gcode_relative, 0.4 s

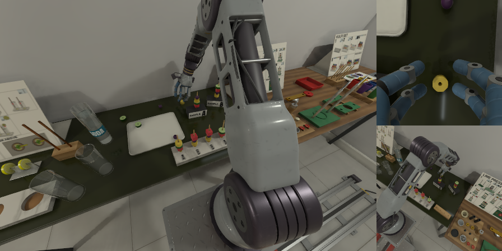R 932 -27 51, -3 34 -94, 100 7 0, 37, tips 18 -27 147, 18 27 147, -18 26 146, -18 -26 147. Base. Head -21 48. Camera 305 162 519, 62 -24 -75, -36 -93 0

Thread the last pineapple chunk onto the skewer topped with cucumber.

G91 G1 X0.3 Y0.9 Z-4.2 A0.0 B0.0 C-0.5 S37.3
